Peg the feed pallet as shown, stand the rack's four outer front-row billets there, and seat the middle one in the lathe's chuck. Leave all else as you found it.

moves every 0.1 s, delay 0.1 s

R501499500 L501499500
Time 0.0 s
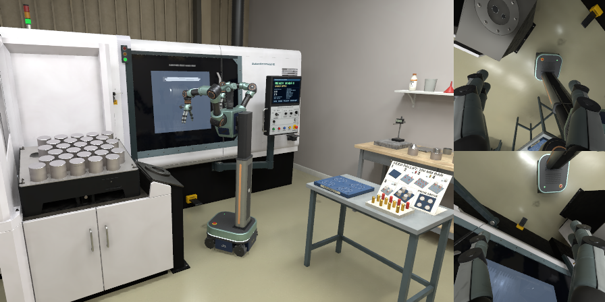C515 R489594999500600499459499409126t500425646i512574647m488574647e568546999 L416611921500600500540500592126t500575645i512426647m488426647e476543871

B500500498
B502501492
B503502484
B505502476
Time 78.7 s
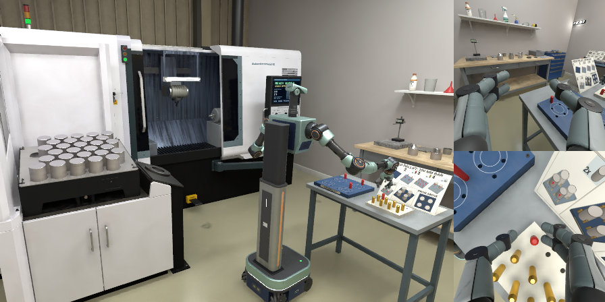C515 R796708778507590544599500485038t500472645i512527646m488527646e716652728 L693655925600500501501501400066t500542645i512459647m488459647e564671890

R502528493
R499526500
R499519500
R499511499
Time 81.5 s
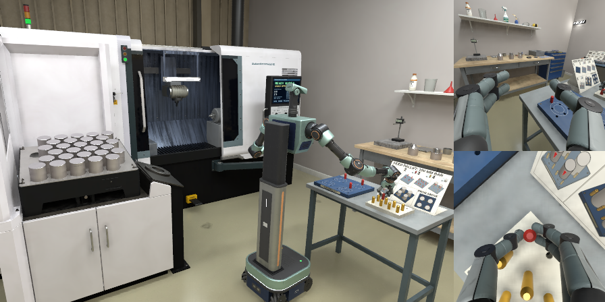C515 R797721775508589544599499484014t500482646i512511647m488515646e715655733 L693655925600500502502501400066t500542645i512459647m488459647e564671890

Rt500510496i500496497m500496498
Ri500495498
Rt500508497i500494498m500494498
hold
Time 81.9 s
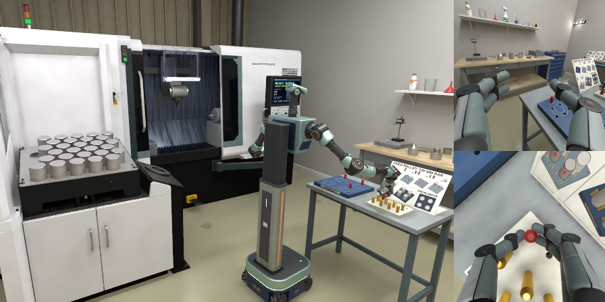C515 R797721775508589544599499484011t500485645i512512646m488516646e715655733 L694655925600500502502501400066t500542645i512459647m488459647e564671890

R499494500
R498486500
R498474499
R498461499
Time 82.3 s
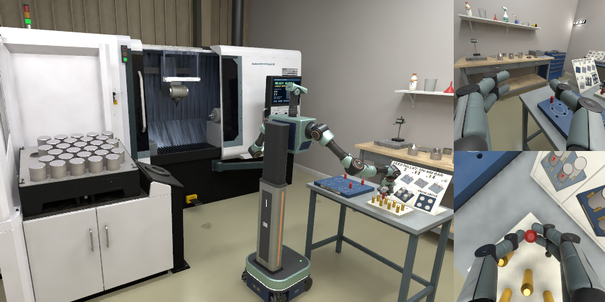C515 R797718775508589544599499484011t500485645i512511646m488516646e715654732 L694655925600500502502501400066t500542645i512459647m488459647e564671890

R494454506500498500500
R485454520499495500500
R475463537499491500500
R466479551499488500500
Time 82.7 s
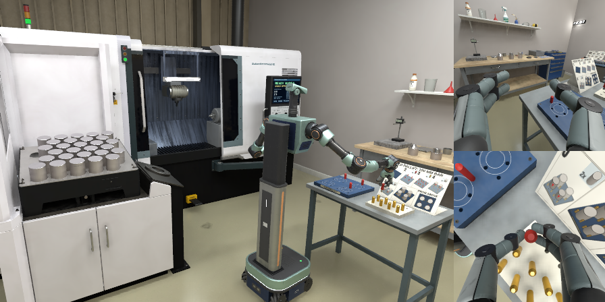C515 R793700780506590543599499489011t500485645i512511646m488516646e716649725 L694655925600500502502501400066t500542645i512459647m488459647e564671890

R461493558499486500500
R458498560499485500500
R457498558499484500500
R457498557499484500500
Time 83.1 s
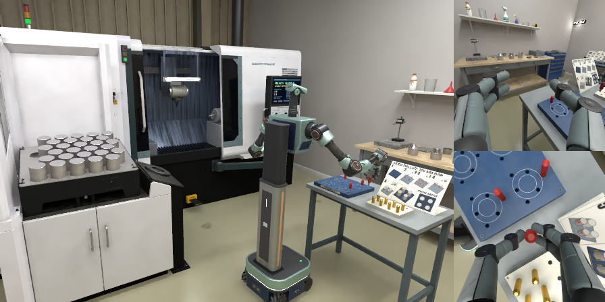C515 R778697804498591542600499508011t500485645i512511646m488516646e713658735 L694656925600500502502501400066t500542645i512459647m488459647e564671890

R457498558499485500500
R457499558499485500500
R458499558499485500500
R457498560499485500500
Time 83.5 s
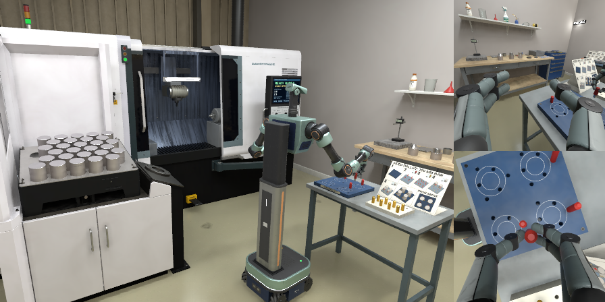C515 R760697827489591539596499530011t500485645i512511646m488516646e707669756 L693655925600500502502501400066t500542645i512459647m488459647e564671890

R457498560499485500500
R458498557498485500500
R460502554498486500500
R464507550499487500500
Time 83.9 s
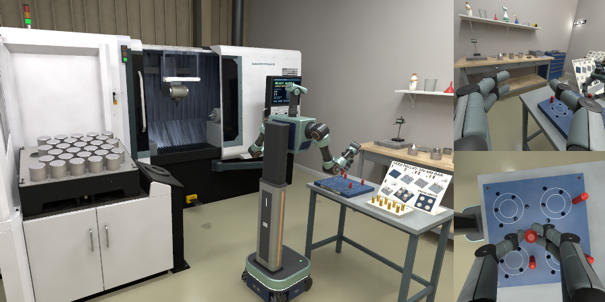C515 R743697852481592534587500549011t500485645i512511646m488516646e696673784 L693655925600500502502501400066t500542645i512459647m488459647e564671890

R474517537500490499500
R486528519
R495533505500499500500
R499527498
